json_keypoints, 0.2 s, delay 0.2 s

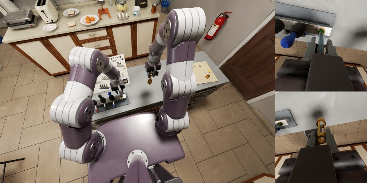R 413 -235 1107, 0 0 -100, 0 -100 0, 27. L 405 17 990, 0 0 -100, 1 -100 0, 30. Base. Camera 5 -19 1713, 45 -12 -89, -27 -96 0
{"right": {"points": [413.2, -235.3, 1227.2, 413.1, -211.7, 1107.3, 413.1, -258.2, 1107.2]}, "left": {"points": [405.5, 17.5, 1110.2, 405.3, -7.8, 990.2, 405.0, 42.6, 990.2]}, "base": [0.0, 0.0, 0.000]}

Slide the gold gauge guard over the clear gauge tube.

{"right": {"points": [413.0, -235.1, 1227.7, 412.8, -214.6, 1107.7, 412.8, -255.2, 1107.7]}, "left": {"points": [406.0, 17.3, 1144.5, 405.9, -10.1, 1024.5, 405.5, 44.4, 1024.4]}, "base": [0.0, 0.1, 0.000]}
